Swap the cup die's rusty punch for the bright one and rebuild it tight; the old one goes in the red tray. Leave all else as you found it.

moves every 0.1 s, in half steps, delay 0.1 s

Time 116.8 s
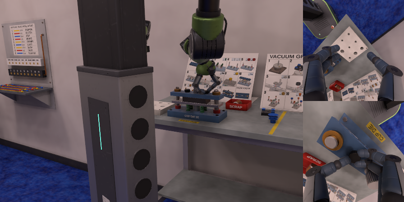C513 R560566566499600500403499478010t500486627i512516631m488509628e544506476 L487544612500600500484500599065t500542645i512460646m488459646e468508513

Rt500491501i500508500m500513502
R497498495t500485502i500517500m500523503
Ri500519500m500525503
Rt500489502i500520499
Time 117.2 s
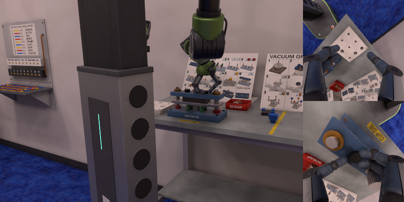C513 R561567566500600500403500478026t500477627i512519630m488521629e544506476 L487544612500600500484500599065t500542645i512460646m488459646e468508513

Rt500491502i500520499m500506501
Rt500492503i500516500
Ri500499501m500496501
R500500498500494500500i500493501
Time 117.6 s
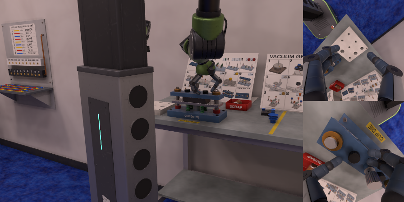C513 R560566566500600500403500478054t500467629i512539629m488535630e544506476 L486544612500600500484500599065t500542645i512460646m488459646e468508513

R503502496500470500500i500492501m500497500
R501502494500442500500t500499501m500498500
R499502496500414500500
R490500503500402500500t500500501
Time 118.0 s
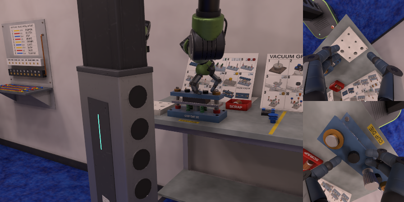C513 R560566566500600500407500464050t500465630i512532631m488532631e544507473 L486544612500600500484500599065t500542645i512460646m488459646e468508513

R474496514502414500500t500502500
R454496528502434500500t500503499
R435498543502454500500
R424500552502466500500
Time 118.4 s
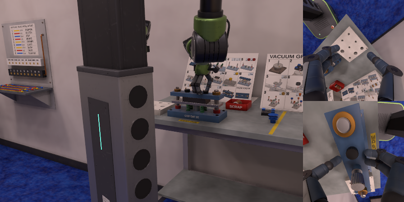C513 R556566568500600499436500423048t500466630i512531631m488531631e544508468 L487544612500600500484500599065t500542645i512460646m488459646e468508513

R426500550502464500500
R436502539500458500500
R454504526500456500500
R472504514502460502500
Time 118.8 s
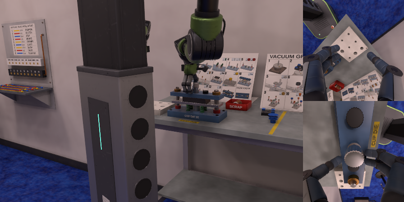C513 R544567576501600499456500410047t500467630i512531630m488531630e542507475 L487544612500600500484500599065t500542645i512460646m488459646e468508513

R487504504502474502500
hold
hold
Rt500501500m500501501
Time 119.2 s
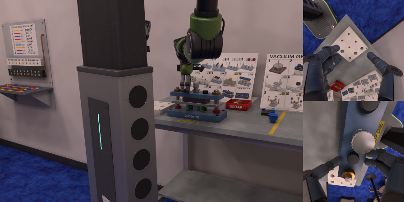C513 R540567579500600500473500404047t500467630i512531630m488531630e542506476 L487544612500600500484500599065t500542645i512460646m488459646e468508513

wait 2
R501502496m500501501
R503502496m500500501
R503500496502500498500i500491501m500491501
Ri500488501m500488501
R503502496500516498500i500488500m500488500
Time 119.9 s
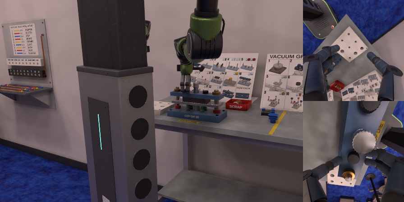C513 R540566579500600500474500404045t500468630i512530631m488529631e542506476 L487544612500600500484500599065t500542645i512460646m488459646e468508513

R503502496500540500500i500488500m500488500
R501502496500564500500t500504499i500499499m500499499
R501500496500576500500t500510497i500498498m500498498
R500500498500576498500t500513495i500496497m500496497
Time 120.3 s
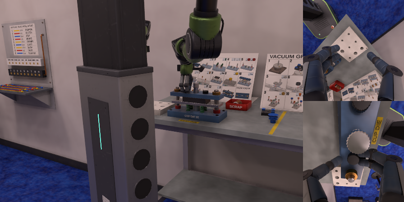C513 R540567579500600500456500410031t500469629i512516630m488516630e541506477 L487544612500600500484500599065t500542645i512460646m488459646e468508513

R501500496500570498500t500512495m500494497
R501500494500560498500m500495498
R503498492500552498500t500508497i500493497m500496499
R505496497500544500500t500504500i500495499m500496500
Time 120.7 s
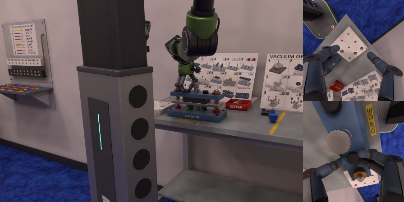C513 R540567579500600500424500436018t500479626i512515629m488514628e539504482 L486544612500600500484500599065t500542645i512460646m488459646e468508513

R503496496500540500500t500503501i500496499
R503498496500536500500t500504500i500495498m500494499
R502498498500532500500t500505498i500493497m500493498
R502500498500530500500t500506497
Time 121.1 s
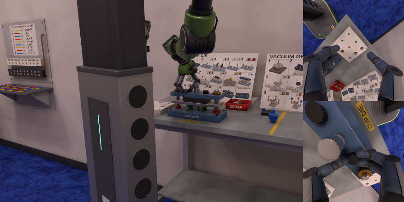C513 R540567578500600500410500457016t500481627i512514630m488514629e538503486 L486544612500600500484500599065t500542645i512460646m488459646e468508513

R503500496500530500500i500493497m500492497
R503500496500528500500
R503500496500526500500t500507497
R503500496500520498500
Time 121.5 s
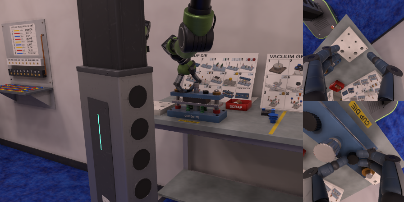C513 R540567579500600500404500473016t500481627i512514630m488514630e537501489 L486544612500600500484500599065t500542645i512460646m488459646e468508513

hold
hold
hold
hold
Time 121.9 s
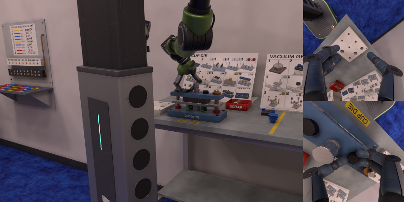C513 R540566579501600500402501482018t500480628i512514631m488515630e537500491 L486544612500600500484500599065t500542645i512460646m488459646e468508513

Rt500504498i500496498m500496498
Rt500500499i500499500m500499500
Rt500499500i500502500m500501500
Rt500497500i500503500m500503500
Rt500496500i500504500m500504500
Rt500491501i500513500m500512500
Rt500492501i500517500m500516500
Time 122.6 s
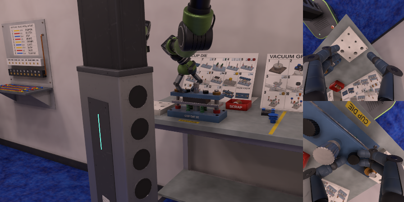C513 R541567579501600500402501482025t500476628i512518630m488518630e537500491 L487544612500600500484500599065t500542645i512460646m488459646e468508513

Rt500495502i500516500m500515500
Rt500498501i500512500m500511500
Rm500504500
R500500498500500502500t500501500i500501500
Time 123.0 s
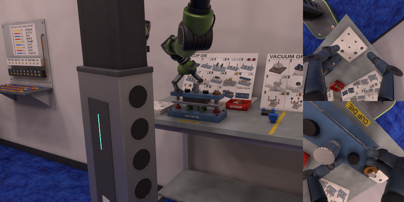C513 R541566578501600500402501482048t500470629i512535630m488534630e537500491 L486544612500600500484500599065t500542645i512460646m488459646e468508513

Rt500505499i500493500m500494500
R501500496500490502500t500508497i500490499m500491499
R501500496500474502500t500498501i500496500m500497500
R501500496500462500500m500500501
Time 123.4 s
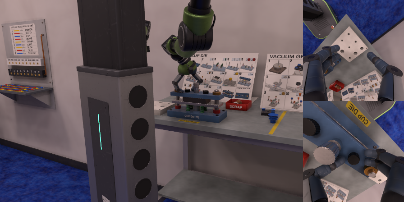C513 R541567578500600500402500479037t500475627i512529630m488528630e537500490 L487544612500600500484500599065t500542645i512460646m488459646e468508513

R501498496500456500500i500501501
R499500496500454500500t500496502
R498502498500454500500t500496502
R500502500500464500500t500497501
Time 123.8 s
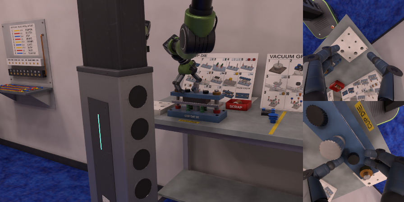C513 R541566578500600499411500454043t500470629i512530630m488530631e538502486 L486544612500600500484500599065t500542645i512460646m488459646e468508513

R500502500500478500500
hold
Rt500499501i500499500m500499500
R499502496t500509501i500491500m500491500
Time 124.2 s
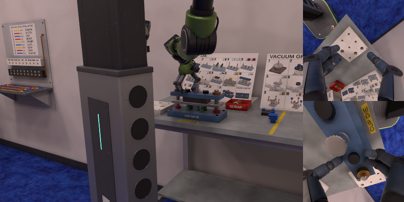C513 R541566579501600499418500443044t500469629i512530630m488530631e539503484 L486544612500600500484500599065t500542645i512460646m488459646e468508513

Rt500512500i500488500m500488500
Rt500512500i500488500m500488500
Rt500512500i500488500m500488500
Rt500502499i500499499m500498499
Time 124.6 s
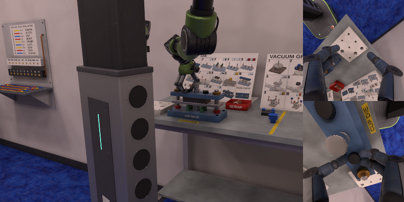C513 R541566579501600500418500443021t500480629i512518631m488518631e539503484 L487544612500600500484500599065t500542645i512460646m488459646e468508513

Rt500504497i500498498m500497497
Rt500508494i500495496m500494495
Rt500509495i500494497
R499500496500508500500t500509495i500493497m500492496
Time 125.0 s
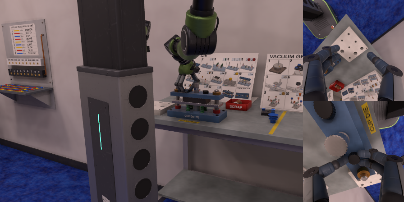C513 R541567579500600499418500443019t500482628i512517630m488517630e539503484 L487544612500600500484500599065t500542645i512460646m488459646e468508513

R499500496502522500500m500492497
R499500496502532500500t500509496
R499500496500536500500
R498500498500536500500
